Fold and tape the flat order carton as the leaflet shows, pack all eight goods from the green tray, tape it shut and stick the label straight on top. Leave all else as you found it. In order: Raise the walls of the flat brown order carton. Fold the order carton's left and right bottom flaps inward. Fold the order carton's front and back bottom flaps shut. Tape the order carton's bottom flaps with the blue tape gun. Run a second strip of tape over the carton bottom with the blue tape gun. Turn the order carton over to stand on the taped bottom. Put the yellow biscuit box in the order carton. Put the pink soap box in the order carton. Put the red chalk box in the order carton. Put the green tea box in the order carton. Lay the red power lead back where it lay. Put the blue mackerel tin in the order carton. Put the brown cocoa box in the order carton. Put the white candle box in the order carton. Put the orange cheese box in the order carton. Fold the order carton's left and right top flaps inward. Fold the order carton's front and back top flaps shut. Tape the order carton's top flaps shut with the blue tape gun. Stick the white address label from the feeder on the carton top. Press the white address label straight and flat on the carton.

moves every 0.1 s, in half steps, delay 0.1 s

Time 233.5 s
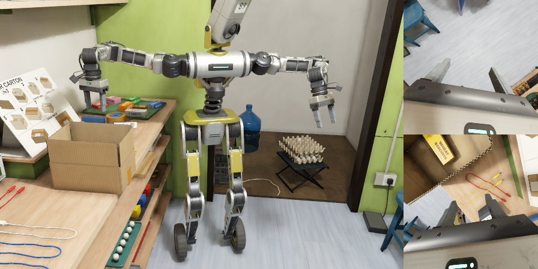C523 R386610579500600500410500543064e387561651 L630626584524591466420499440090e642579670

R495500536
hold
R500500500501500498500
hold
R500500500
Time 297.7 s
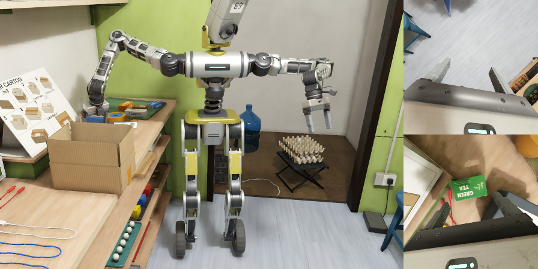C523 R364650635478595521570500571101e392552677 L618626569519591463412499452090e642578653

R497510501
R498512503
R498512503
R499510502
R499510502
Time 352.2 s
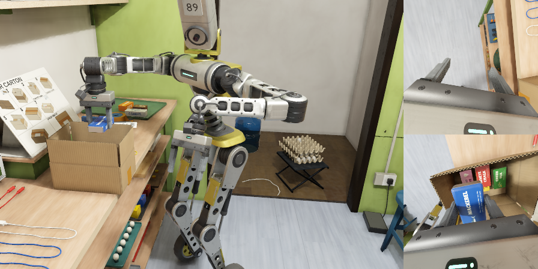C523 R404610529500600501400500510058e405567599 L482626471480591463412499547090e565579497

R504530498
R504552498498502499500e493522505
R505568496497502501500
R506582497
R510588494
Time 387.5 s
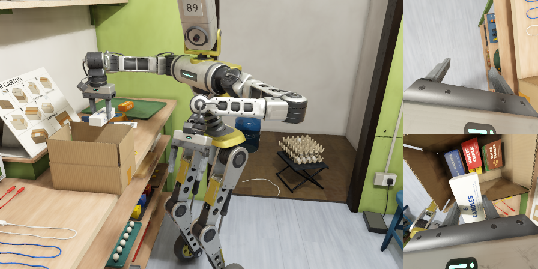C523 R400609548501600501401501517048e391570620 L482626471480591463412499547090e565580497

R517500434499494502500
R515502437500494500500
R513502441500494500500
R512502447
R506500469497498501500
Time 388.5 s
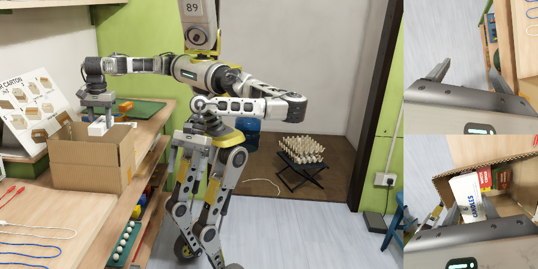C523 R405610528500600500401500510048e405568599 L482626471480591463412499547090e565579497

R502516501
R502534501
R502556501
R502574501e492534507
R508588502
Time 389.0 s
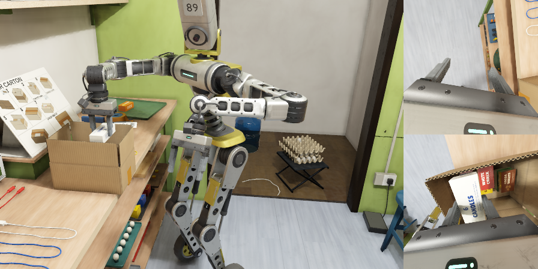C523 R405622528500600500401500510048e404574600 L482626471480591463412499547090e565579497

R512592503
R511590502
R506582501
R503566502
R502544501
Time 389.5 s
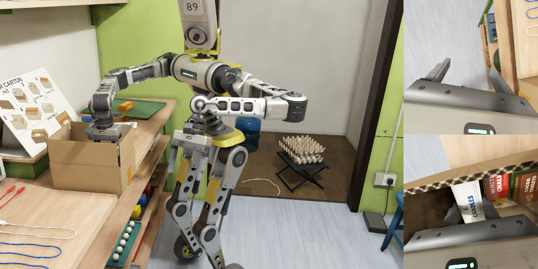C523 R407643529500600501401500510048e404584601 L482626471480591463412499547090e565579497

R501522498
hold
R500498500
hold
hold
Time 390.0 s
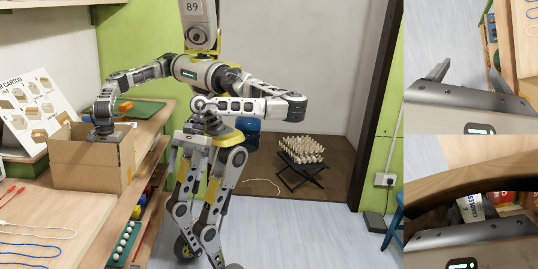C523 R408648529500600500401500510048e404588601 L482626471480591463412499547090e565579497

hold
R500502500
R500506500
R500508500e500496496
R500508500
R500508500
R500510500
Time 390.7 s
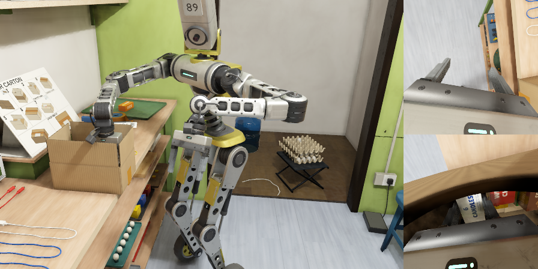C523 R408649529500600500401500510048e404588600 L482626471480591463412499547090e565579497

R500498500
hold
hold
hold
hold
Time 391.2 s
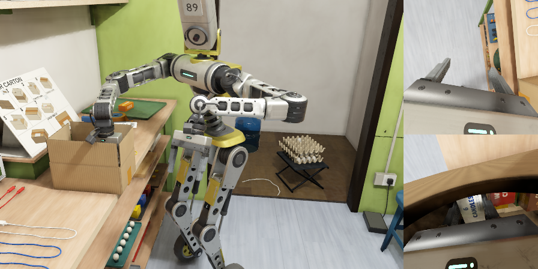C523 R408649529500600500401500510048e404588600 L482626471480591463412499547090e565579497

R500500500
R500500500500500500514
hold
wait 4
R500492500
R502470501
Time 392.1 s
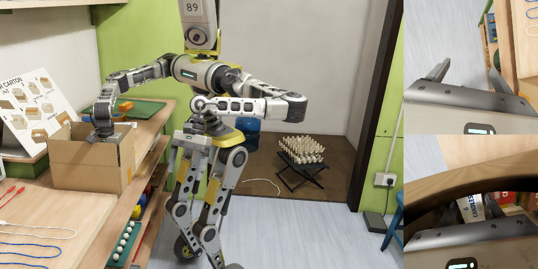C523 R408649529500600500401500510062e404588600 L482626471480591463412499547090e565579497

R502446501
R500436500
R500434500
R498430499
R501428498
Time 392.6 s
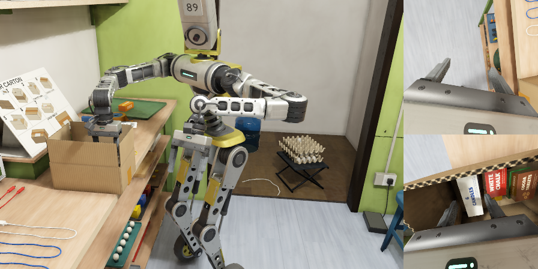C523 R408634529500600500401500510062e403579601 L482626471480591463412499547090e565579497

R501428498
R501426503e502456497
R500422512
R499428518
R500460512
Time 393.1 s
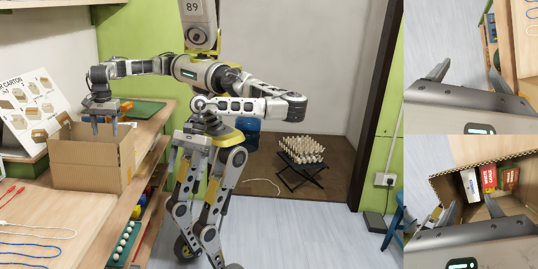C523 R408615530500600500401500510062e403570601 L482626471480591463412499547090e565579497

hold
R500500500
hold
R499500506500500500514
R495498520
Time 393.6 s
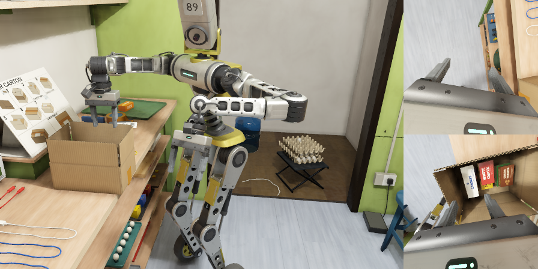C523 R408610531500600500401500510064e402568602 L482626471480591463412499547090e565579497

R488496537
R477496552
R465496561e463498557
R454498568
R444498577500502500500
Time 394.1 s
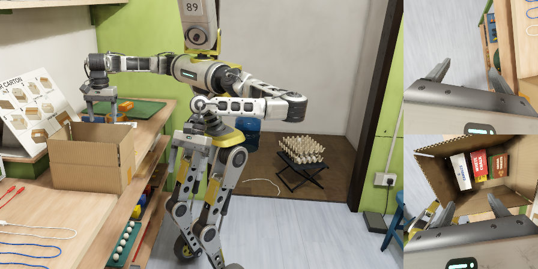C523 R402609544500600500401500510076e395569612 L482626471480591463412499547090e565579497

R439498582
R436500588503502499500
R437500590503502499500e477502588
R440500592
R447500592500502500500
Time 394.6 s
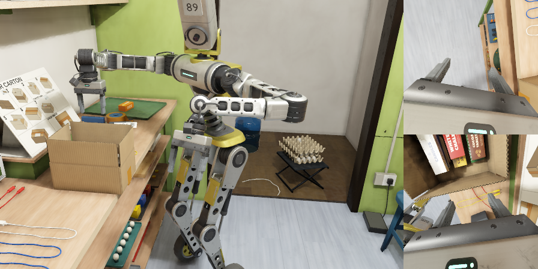C523 R383609570500600500401500512076e385570640 L482626471480591463412499547090e565579497

R455502590500504500500
R468502588
R478502587503502499500
R486502589503504499500
R489506591500504500500e517502586
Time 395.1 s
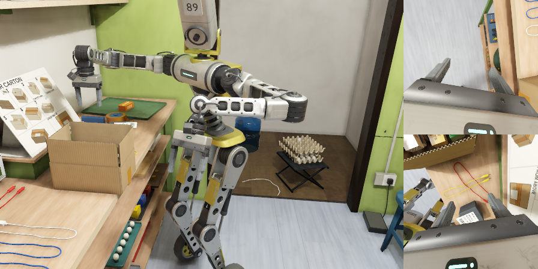C523 R375609592500600500401500514076e385572659 L482626471480591463412499547090e565579497

R492510594500504500500
R495510596500504500500
R497512597501504498500
R499514598501506498500
R499516598500506500500
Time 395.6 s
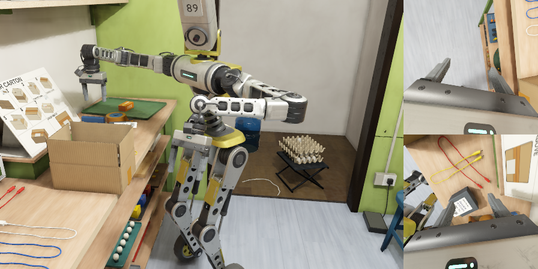C523 R374612621500600500402500519076e395575688 L482626471480591463412499547090e565580497

R499518598502504501500
R497518597502504501500
R495516596501504498500
R495516596501504498500
R494516595500504500500
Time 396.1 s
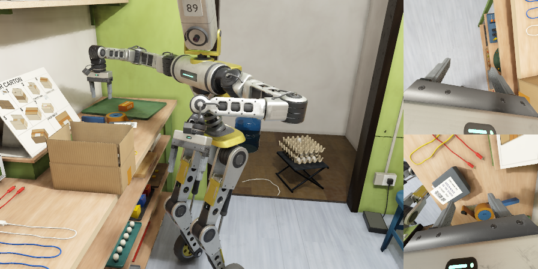C523 R373617645500600500403500523076e409576704 L482626471480591463412499547090e565580497

R492516594
R489516595500504500500
R487518594
R487518592502504501500
R487518592e539504520
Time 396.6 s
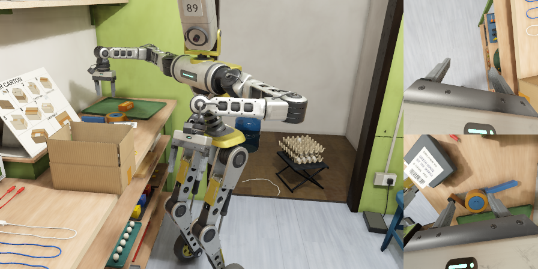C523 R371621672500600500403500526076e426574716 L482626471480591463412499547090e565580497

R487520592500502500500
R488522590500502500500
R490522589502504501500
R490520586
R491520585500502500500
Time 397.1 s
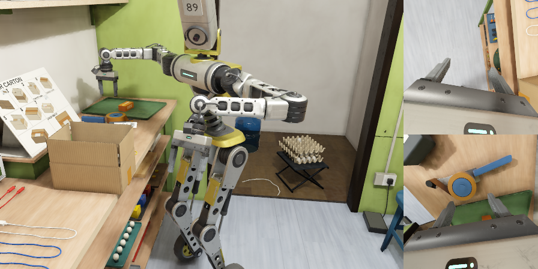C523 R367627699500600500404500528076e436574721 L482626471480591463412499547090e565579497

R492522583500502500500
R494522582
R501520579502502501500
R505520576502504501500e510508503
R506522575
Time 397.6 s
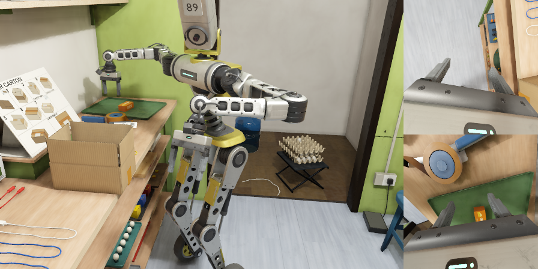C523 R367633721500600500405500530076e439574721 L482626471480591463412499547090e565579497

R507524573500502500500
R510524570
R514522568502502501500
R518522566
R518524566500502500500
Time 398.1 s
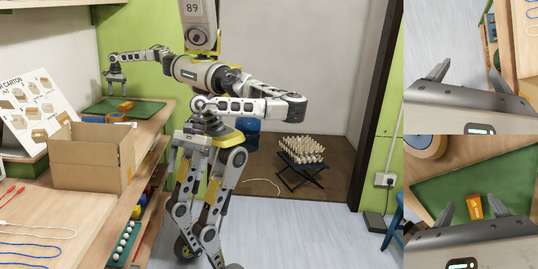C523 R370640740500600500405500532076e439575721 L482626471480591463412499547090e565580497

R518524561500502500500
R515524557
R517524554
R517522547501502498500
R510512527
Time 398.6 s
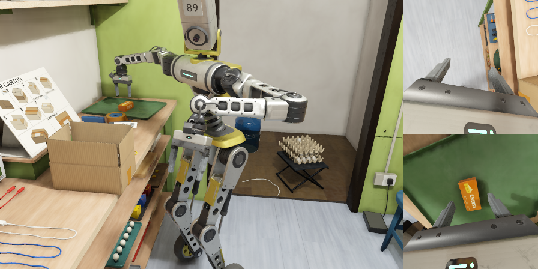C523 R375646755500600500406500533076e437577721 L482626471480591463412499547090e565580497

hold
R500500500502500501500
hold
hold
R499510497500500500496
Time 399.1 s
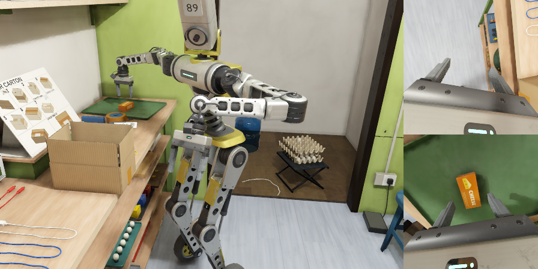C523 R375647757500600500406500533076e436578721 L482626471480591463412499547090e565580497

R500520496
R499528495
R498534496499498502500
R499536497
R501538498
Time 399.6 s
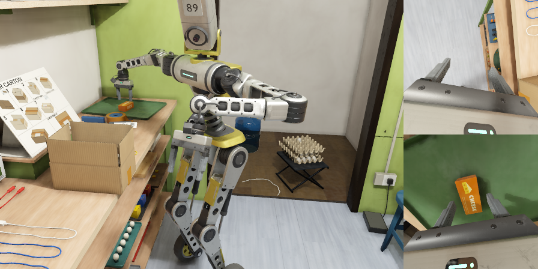C523 R375655755500600500405500533072e435580720 L482626471480591463412499547090e565580497

R500536500
R498534499
R498530499
R500526500
hold
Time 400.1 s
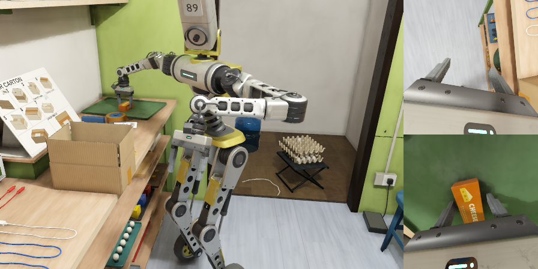C523 R375663755500600500405500533072e433583719 L482626471480591463412499547090e565580497

R500504500
hold
hold
R500500500500500500493
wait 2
R500500500501500498493
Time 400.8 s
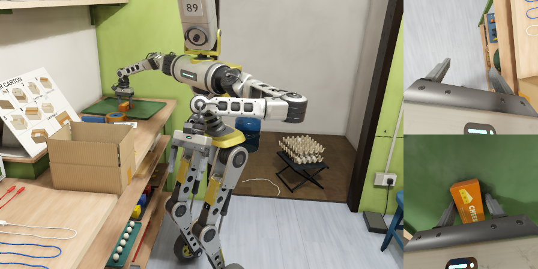C523 R375664755499600500405499533065e432584719 L482626471480591463412499547090e565580497

hold
R500500500500500500493
hold
R500500500500500500493
hold
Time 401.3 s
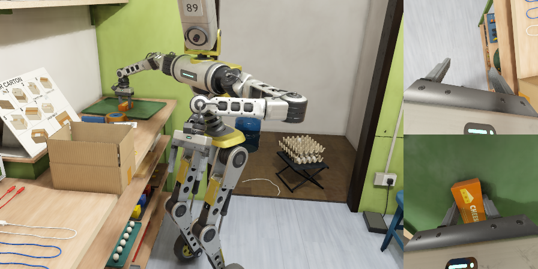C523 R375664755500600500406500533051e432584719 L482626471480591463412499547090e565580497

R500500500500500500493
R500500500499500502504
hold
hold
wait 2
R497472501500500500500
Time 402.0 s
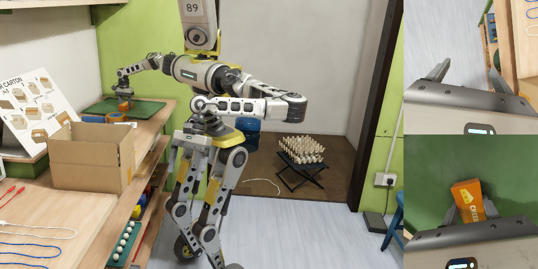C523 R375664755500600500406500533050e432584719 L482626471480591463412499547090e565580497

R497442501
R500432500
R502438497
R505444484
R509448473
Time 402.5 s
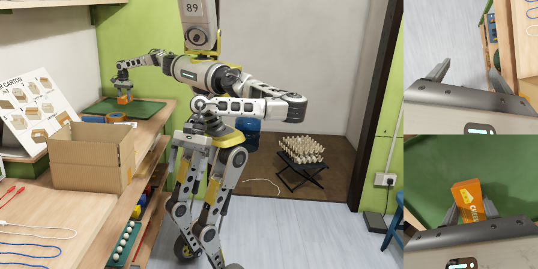C523 R375650755500600500406500533050e438578721 L482626471480591463412499547090e565580497

R513450454500498500500
R515452437
R519454423498496499500e548486509
R520456412498496499500
R518458404
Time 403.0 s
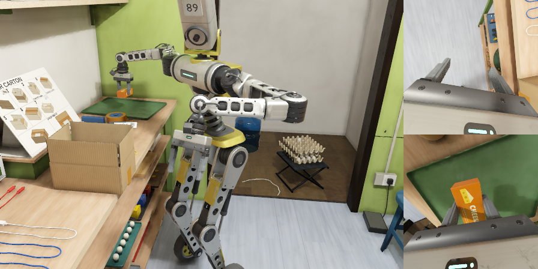C523 R378638741500600501405500531050e448573723 L482626471480591463412499547090e565579497

R515462398498496499500
R509466399
R504470405498498499500
R498470407498496499500e485502498
R492472405
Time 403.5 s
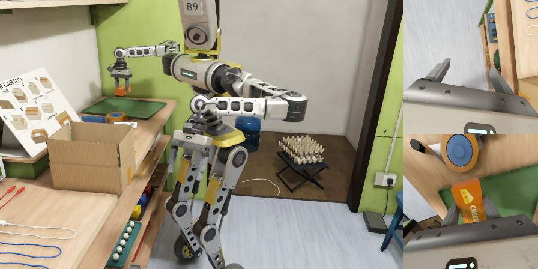C523 R382627715500600501404499529050e454569724 L482626471480591463412499547090e565579497

R490472404498496499500
R489472403
R488472401500496500500
R487472398500496500500
R485472397498496499500
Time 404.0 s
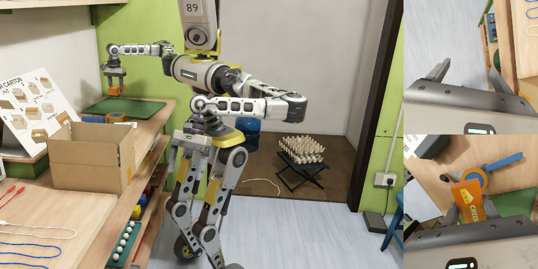C523 R379620689500600501403500525050e443570722 L482626471480591463412499547090e565580497

R482474395498496499500
R483478393500496500500
R486480393500496500500
R486482393
R486484395498496499500
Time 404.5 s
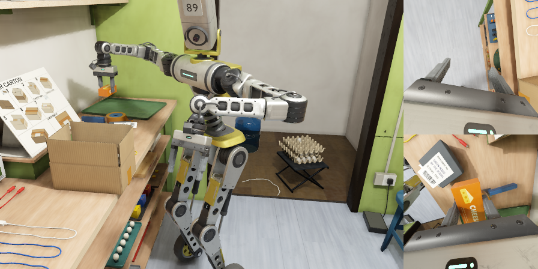C523 R375613660500600501402500522050e421572713 L482626471480591463412499547090e565580497

R488486396
R491486396499496502500e427512426
R494488398499496502500
R497490397500496500500e440504419
R501494399
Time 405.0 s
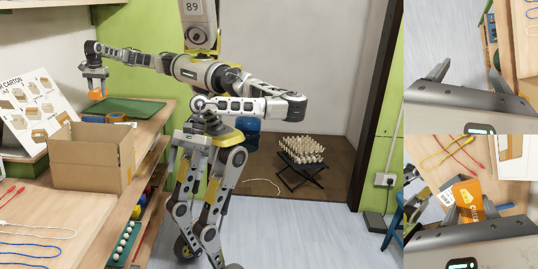C523 R372609631500600500402500518050e399577694 L482626471480591463412499547090e565579497

R506494397499496502500
R512496399e463492416
R516496401500496500500e471478419 Le501502498
R519494403e479470421
R521494404
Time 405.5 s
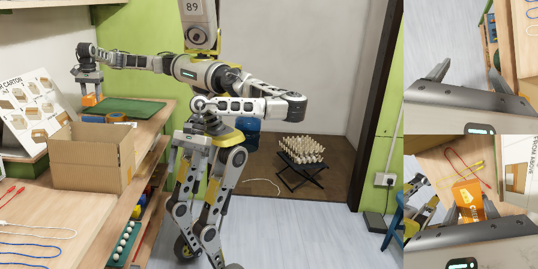C523 R374608603500600501401500515050e388575670 L482626471480591463412499547090e565579497

R523496405497498501500e489484415
R523498405498496499500
R523496407500496500500
R522498409
R523500412499498502500
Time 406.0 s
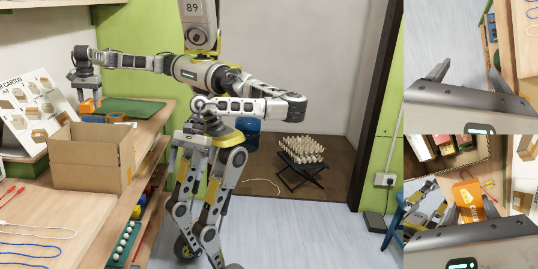C523 R380607577501600501401501513050e385571646 L482626471480591463412499547090e565579497

R521498415
R519498419
R518500420498498499500
R517500422e530488427
R520500426
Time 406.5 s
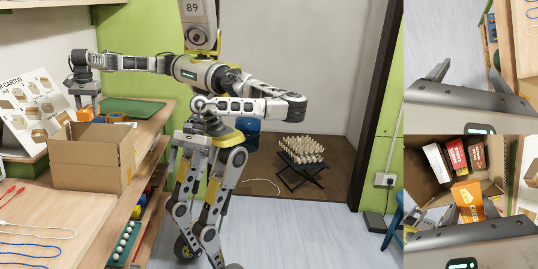C523 R385607553501600501401501511050e390570623 L482626471480591463412499547090e565579497

R519500430499498502500
R520502433
R518502437
R516502444
R508500466
